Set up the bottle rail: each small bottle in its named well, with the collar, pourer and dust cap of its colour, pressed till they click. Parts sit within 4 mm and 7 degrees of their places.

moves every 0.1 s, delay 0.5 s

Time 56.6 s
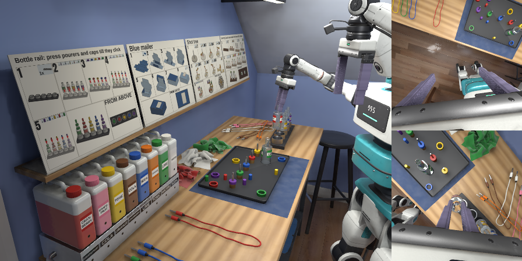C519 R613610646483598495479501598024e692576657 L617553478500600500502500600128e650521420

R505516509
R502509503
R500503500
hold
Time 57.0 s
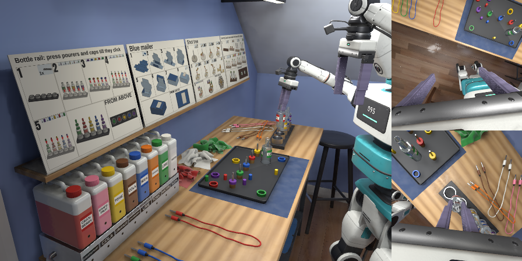C519 R622617663483598496477500597024e702579656 L617553478500600500502500600128e650521420

hold
R500506499
R501513500
R502517500
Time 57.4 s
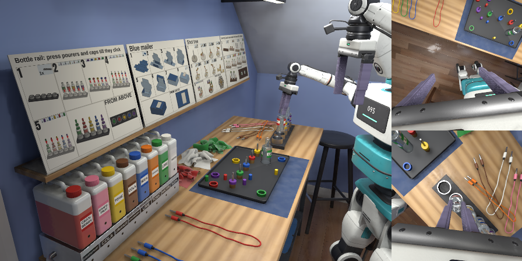C519 R623622666483598496477500597024e705579656 L617553478500600500502500600128e650521420

R501518500
R500517500
R499513499500499500500
R499507499
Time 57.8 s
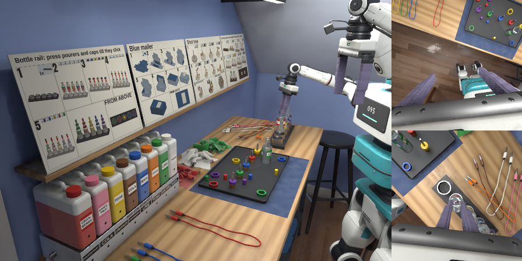C519 R623624666483598496477500597024e706579655 L617553478500600500502500600128e650521420

R500502500
hold
hold
R500501500500500500520
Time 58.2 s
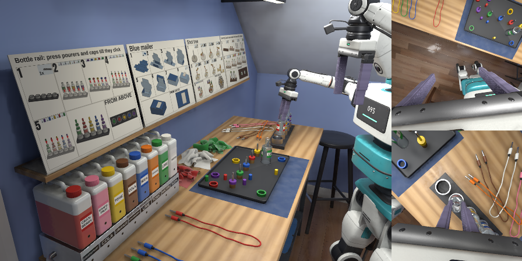C519 R624633666483598496477500597024e707579655 L617553478500600500502500600128e650521420

hold
hold
hold
hold
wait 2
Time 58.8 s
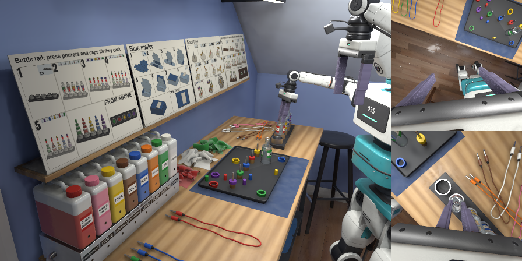C519 R624633666483598496477500597024e707579655 L617553478500600500502500600128e650521420

hold
R500492501
R499483500
R496472493500501500500
R492466484500502500500
R486474472500503500500
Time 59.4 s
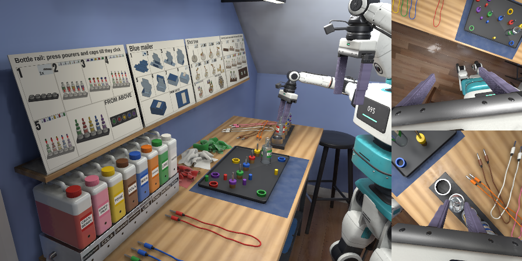C519 R624633666483598496477500597044e708579655 L617553478500600500502500600128e650521420

R479487461500504500500
R477497455500504500500
R477501454499504500500
R477502454499504500500
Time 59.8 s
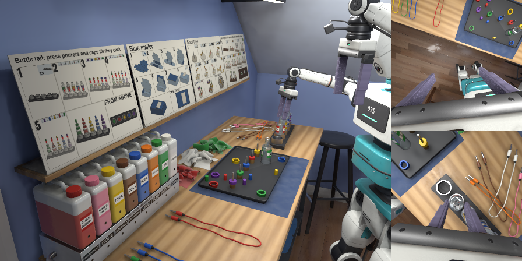C519 R622624664483598496478500597044e704578656 L617553478500600500502500600128e650521420

R477502453499504500500
R477501453500505500500e464494498
R477501453500505500500e463491495
R477501453499504500500
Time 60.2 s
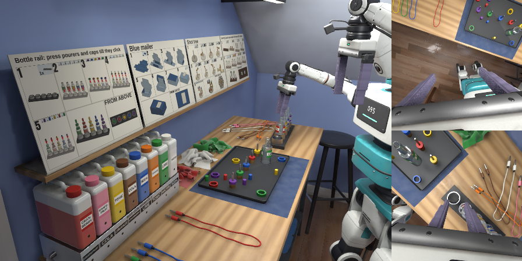C519 R614619646482598498483499599044e694577657 L617553478500600500502500600128e650521420

R477501454499504500500
R478502454499504500500
R478502454499504501500
R479506457500504501500e462492483
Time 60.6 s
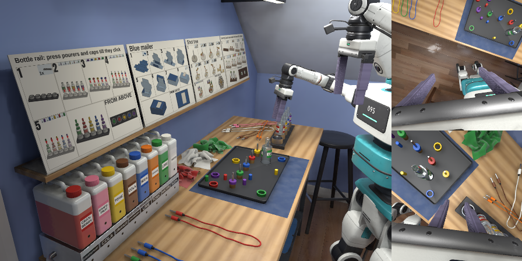C519 R603620625483598499491499600044e677574656 L617553478500600500502500600128e650520420

R482511462500504500500e467494483
R488514475e478502488
R494515488e490506495
R498510497499500501500e500502500
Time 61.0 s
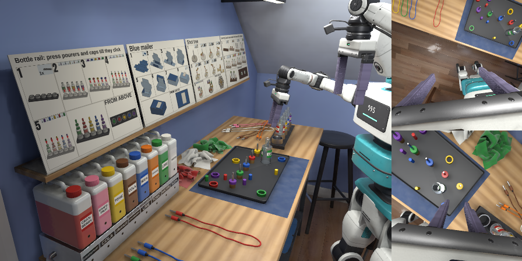C519 R593620604483599500497500600044e658571651 L617553478500600500502500600128e650520420

R499504499e501502501
Re500502500
hold
hold
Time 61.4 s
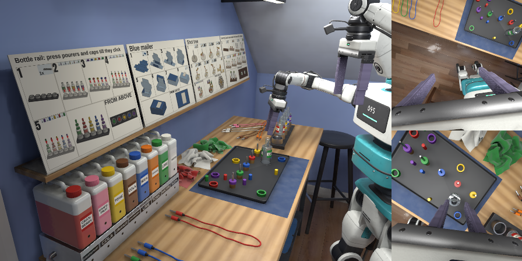C519 R586626590483599501502499600044e647571645 L617553478500600500502500600128e650520420

hold
R500505500
R500511500
R501517500
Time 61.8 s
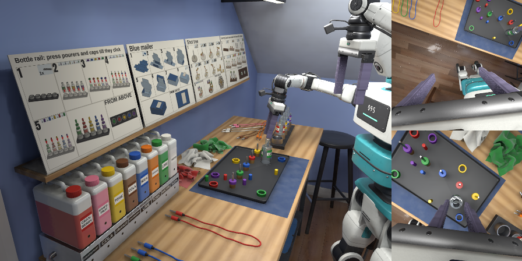C519 R586627589482598500502500600044e647571645 L617553478500600500502500600128e650521420

R500519500
R500516501
R500512500
R500507500
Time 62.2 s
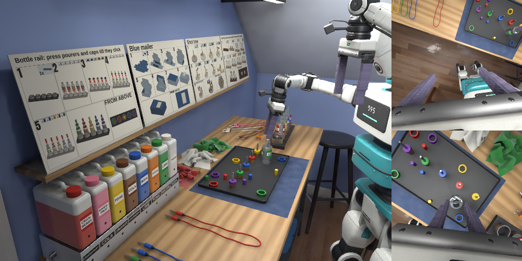C519 R586630590482598500502500600044e647572645 L617553478500600500502500600128e650521420

hold
hold
R500500499500500500469
hold
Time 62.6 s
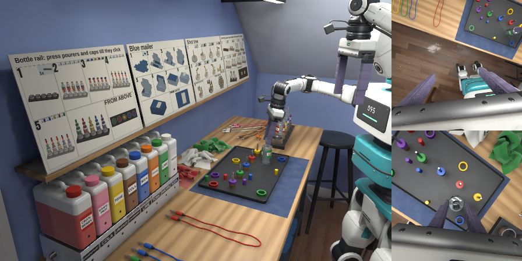C519 R586637590482598500502500600044e648575646 L617553478500600500502500600128e650521420

hold
hold
hold
hold
R500499501
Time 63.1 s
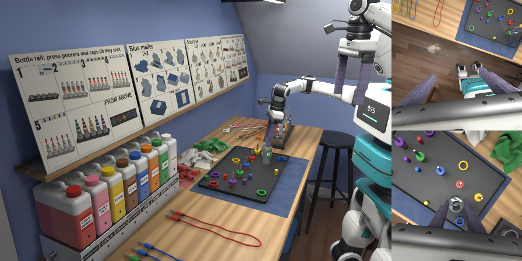C519 R586637590482598500502500600044e648575646 L617553478500600500502500600128e650521420

R500492501
R500484500
R500481499
R500482498
R500489499
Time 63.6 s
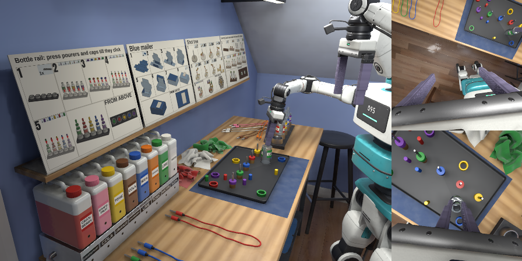C519 R586637590482598500502500600025e648575646 L617553478500600500502500600128e650521420

R500496500
hold
hold
hold
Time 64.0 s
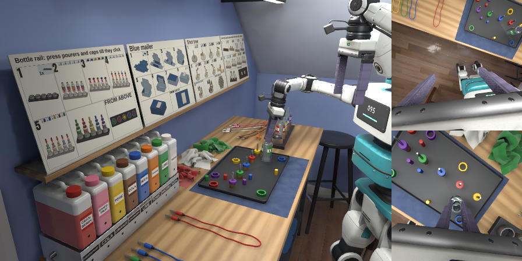C519 R586631589482598500502500600025e647573645 L617553478500600500502500600128e650521420

R503499506
R506497514
R512495524500498500500
R517493532500497500500
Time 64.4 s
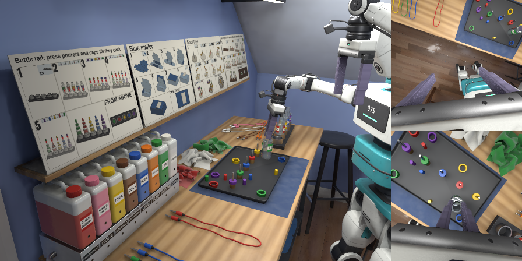C519 R586629589482598500502500600025e647572645 L617553478500600500502500600128e650521420

R519492538500497500500
R520491542500497500500
R521491543500497500500
R522491544501498499500
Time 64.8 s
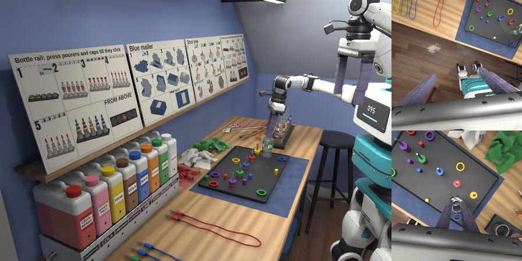C519 R589628595482598500500500600025e653573648 L617553478500600500502500600128e650521420

R521490544501498499500
R521491543500497500500
R521492541500497500500
R520493540501497500500
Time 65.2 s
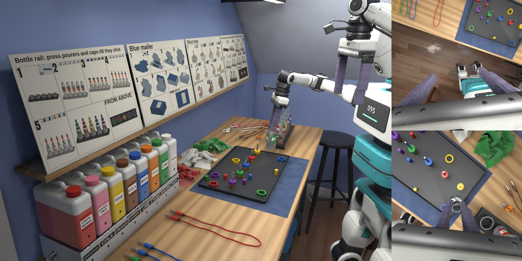C519 R599624616482598498495501600025e671574655 L617553478500600500502500600128e650521420

R518496538501497500500
R516500534
R511505522500499499500
R506508511e507505499 Le500500499
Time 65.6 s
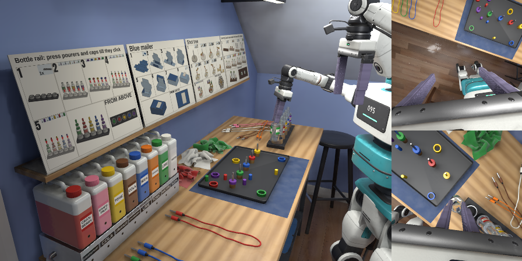C519 R607620633482598498491501600025e687576657 L617553478500600500502500600128e650521420

R502506504501499500500
R500502501
hold
hold
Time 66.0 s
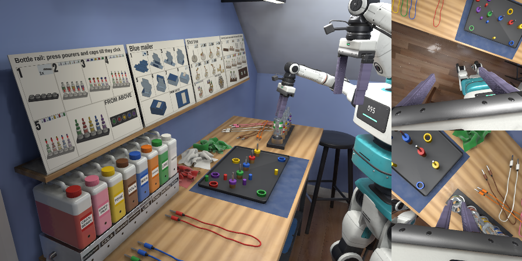C519 R615621648483598497488501599025e697577657 L617553478500600500502500600128e650521420

R500499500
hold
R500500500
R500506500
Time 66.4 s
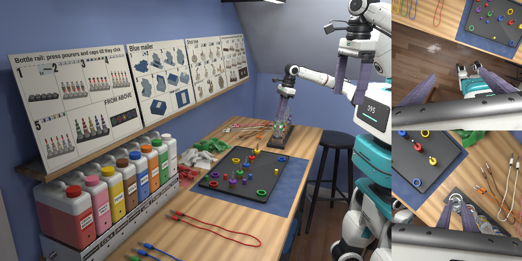C519 R615622648483598498487500599025e698578657 L617553478500600500502500600128e650521420

R501512500
R501516500
R501518500
R500517500
R500515500
R500508500
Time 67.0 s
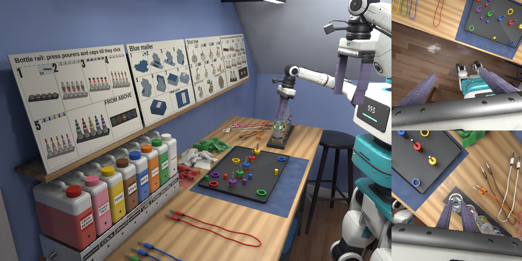C519 R615625648483598498487500599025e698578657 L617553478500600500502500600128e650521420

hold
hold
R500501500500500500519
hold
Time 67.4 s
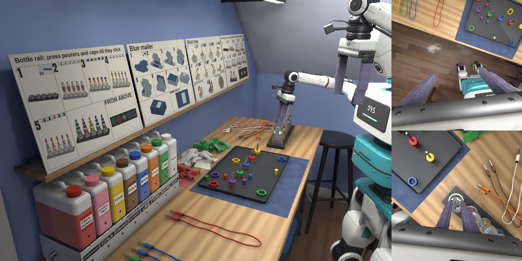C519 R615633648483598498487500599025e700578657 L617553478500600500502500600128e650521420

hold
hold
hold
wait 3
R501493500
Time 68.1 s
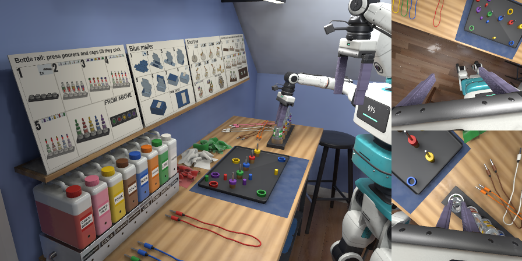C519 R615633648483598498487500599044e700578656 L617553478500600500502500600128e650521420

R501484500500500500508
R500472498500501500500
R498465493500502499500
R496475479500506498500
R494493464500510498500
R493510459500512498500
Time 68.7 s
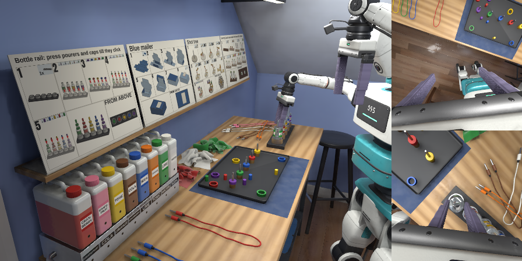C519 R615631648482598498487500599044e700578657 L617553478500600500502500600128e650521420

R493521459500512498500
R494527460499512498500
R495528461499511498500
R495529460499511498500
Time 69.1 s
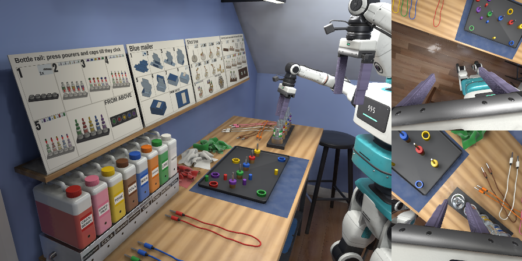C519 R614620642484599499494500600052e693577657 L617553478500600500502500600128e650521420

R494530460499511499500
R494531461499511499500e468500495
R495532464499510498500
R496533469499508499500
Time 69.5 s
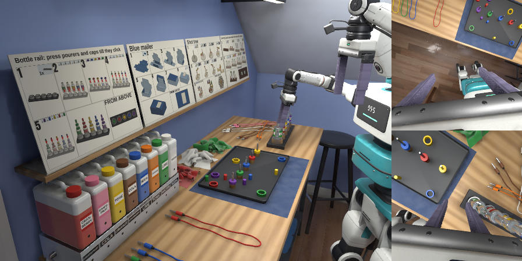C519 R611629623487599502513499599052e683576657 L617553478500600500502500600128e650521420

R497533476499507499500
R499525485499504500500
R500517493
R501509498499500500500
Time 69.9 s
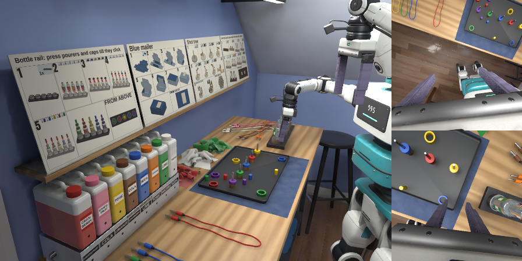C519 R609643606490599504529499596052e668577654 L617553478500600500502500600128e650520420

R501503500
hold
R500500500
hold
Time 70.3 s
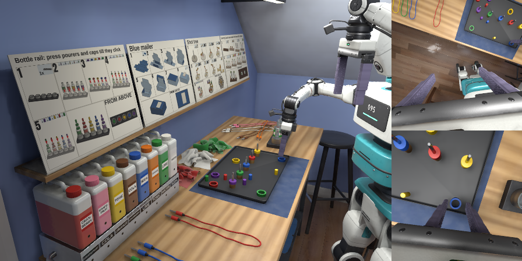C519 R608656597492600504537499593052e660580652 L617553478500600500502500600128e650520420

hold
R500505500
R501510501
R501512501
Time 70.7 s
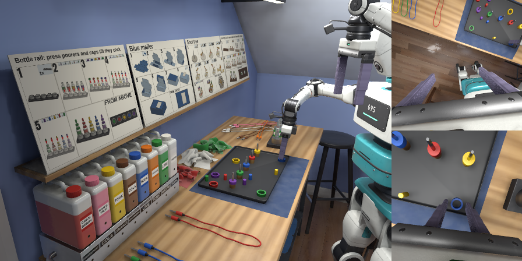C519 R608657596492600503537500593052e661580652 L617553478500600500502500600128e650520420

R501511500
R501507500
hold
hold
R500500500500500500475
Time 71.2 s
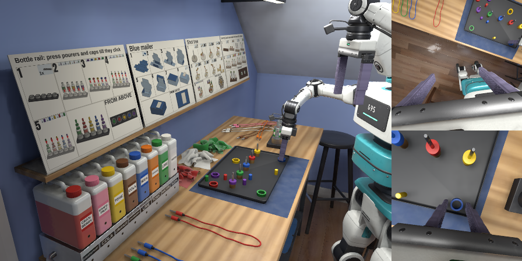C519 R608662597492600503537500593052e661581652 L617553478500600500502500600128e650520420

hold
hold
hold
hold
hold
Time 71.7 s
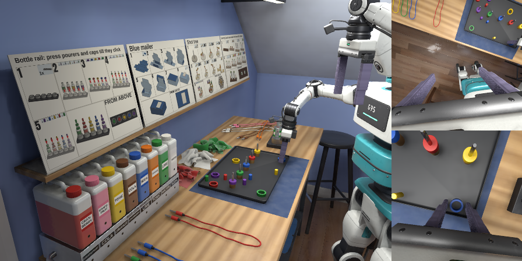C519 R609663597492600503537500593052e661582652 L617553478500600500502500600128e650520420

R500499500
R500494500
R500486500e501494501
R499476500e500489501
R499468500
R500466499
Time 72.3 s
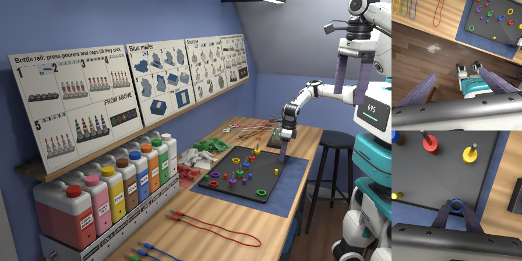C519 R609663597492600503537500593036e661582652 L617553478500600500502500600128e650520420

R500468499
R500475500
R500484500
R500492501
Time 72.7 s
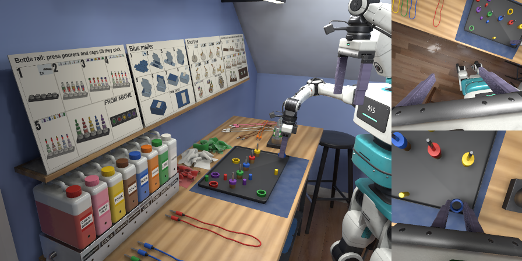C519 R608653597492600503537500593036e661578652 L617553478500600500502500600128e650521420

hold
hold
R500500500
hold
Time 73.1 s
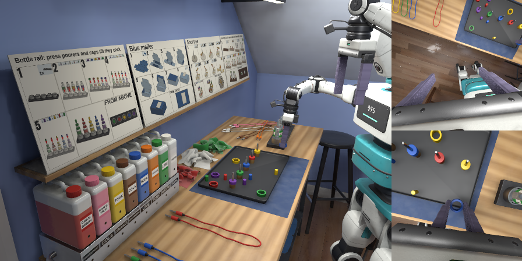C519 R608641597492600503537500593036e662576652 L617553478500600500502500600128e650521420

hold
R500493501
R502484505500501500500
R506478517500503500500
R509475529500505500500
R512477539500506500500
R514482545500507500500
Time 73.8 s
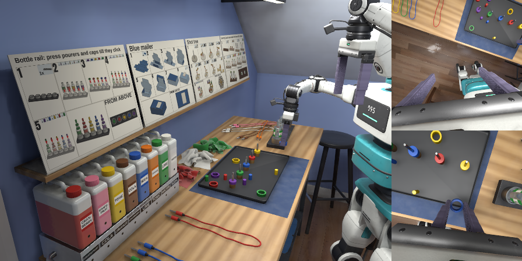C519 R608640597492600503537500593036e662575653 L617553478500600500502500600128e650521420

R515487547501507499500
R514489548501507499500
R514489548501507500500
R515489548501508500500
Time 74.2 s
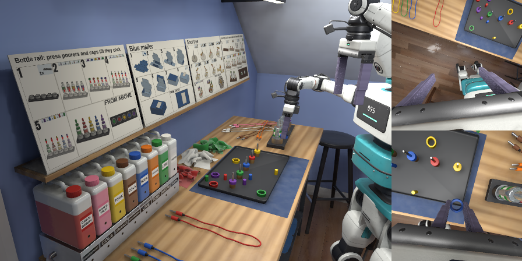C519 R611630606492600503542501591036e673574656 L617553478500600500502500600128e650521420

R515488549501508500500
R515488549501507500500
R515489549501507500500e516506498 Le499500500
R515490549501507499500
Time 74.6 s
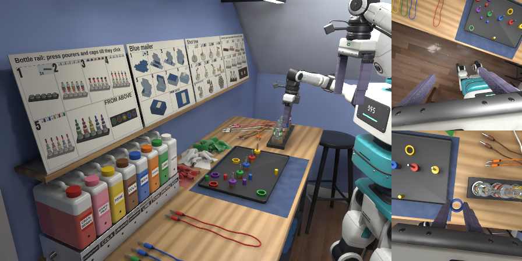C519 R618624630492600504553501585036e689576657 L617553478500600500502500600128e650521420

R515489549501507499500
R515489550501508500500
R515489550501508500500
R514490551501507500500
